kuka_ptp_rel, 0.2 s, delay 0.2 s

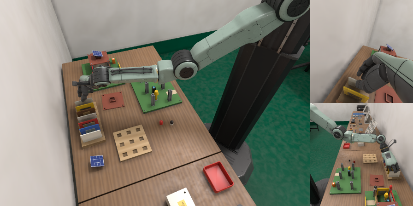R joints 45 47 44 -34 -63 92, 583 -631 909, 35 -21 -91, -50 -86 0, 11, tips 20 41 149, 30 71 150, 8 72 150, -14 48 80. Torso joints 680. Base. Camera 914 95 1675, -52 -41 -75, -63 78 1

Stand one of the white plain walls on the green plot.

PTP_REL {A1 -0.01, A2 0.25, A3 -1.20, A4 -0.29, A5 0.77, A6 0.61}
GRIP(11.4)
